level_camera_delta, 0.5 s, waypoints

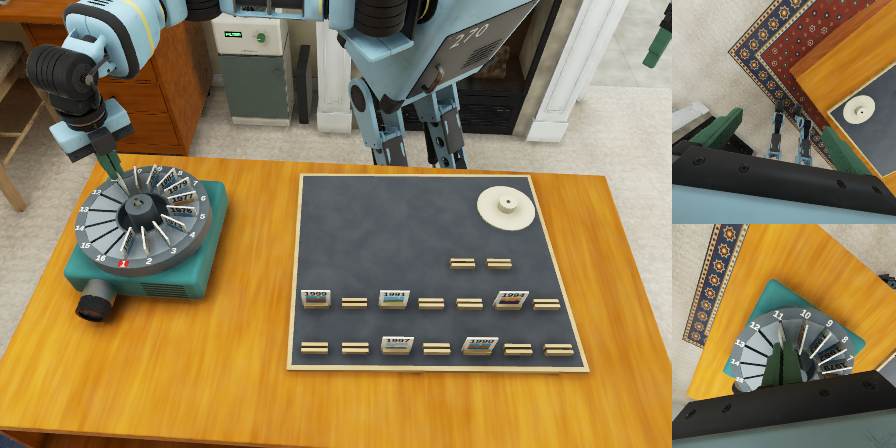R -397 663 623, 0 100 1, 76 -1 65, 2. L 605 534 802, 0 100 0, -83 0 -56, 110. Base. Camera 818, 0 80 60, 100 0 0

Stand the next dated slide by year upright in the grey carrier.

R500502500500498500498 L500500500 B500500500
